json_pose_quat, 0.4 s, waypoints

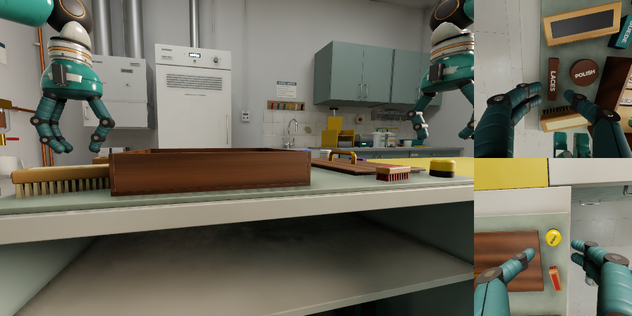R 501 -497 964, 0 0 -100, -100 -7 0, 56, tips 0 -37 145, 12 36 146, -12 36 146. L 571 240 938, 0 0 -100, 9 -100 0, 34, tips 0 26 146, 12 -25 147, -12 -25 147. Base. Camera 182 -13 942, 99 -14 -9, -14 -99 0
{"right": {"position": [0.501, -0.497, 0.964], "rotation": [0.001, 0.733, -0.680, 0.000], "gripper": 0.056, "thumb": [0.000, -0.037, 0.145], "index": [0.012, 0.036, 0.146], "middle": [-0.012, 0.036, 0.146]}, "left": {"position": [0.571, 0.240, 0.938], "rotation": [0.002, 0.999, 0.045, 0.002], "gripper": 0.034, "thumb": [0.000, 0.026, 0.146], "index": [0.012, -0.025, 0.147], "middle": [-0.012, -0.025, 0.147]}, "base": [0.000, 0.000, 0.000]}

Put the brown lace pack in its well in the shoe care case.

{"right": {"position": [0.501, -0.498, 0.949], "rotation": [0.001, 0.732, -0.681, 0.001]}, "left": {"rotation": [0.001, 0.999, 0.043, -0.001], "index": [0.012, -0.025, 0.146], "middle": [-0.012, -0.025, 0.146]}}
